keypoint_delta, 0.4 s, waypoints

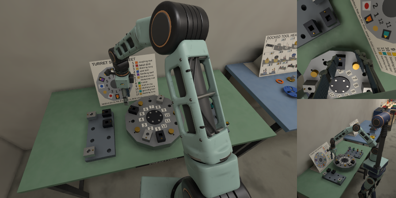R -123 590 518, 0 100 0, 0 0 100, 54. Base. Camera 724, 0 76 65, 100 0 0

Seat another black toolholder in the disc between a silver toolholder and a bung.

R370558469514500501485500498 B500500500
